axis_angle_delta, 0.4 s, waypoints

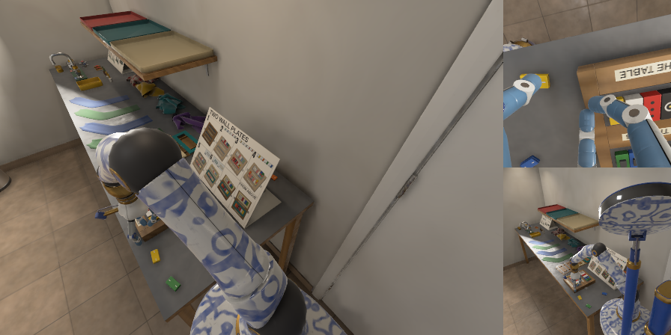R 538 128 76, 0 0 -100, 76 -66 0, 40, tips 0 -64 147, 9 5 147, -9 5 147. Base. Head -39 45. Camera 4 100 743, 55 -44 -70, -63 -78 0

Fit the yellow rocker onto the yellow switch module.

position: -4.9 1.8 -2.6; rotation: 0.00 -0.02 1.00 28.4; gripper: 4.0; thumb: 0.0 0.1 0.0; index: 0.0 0.0 0.0; middle: 0.0 0.0 0.0
base: 0.0 0.0 0.0
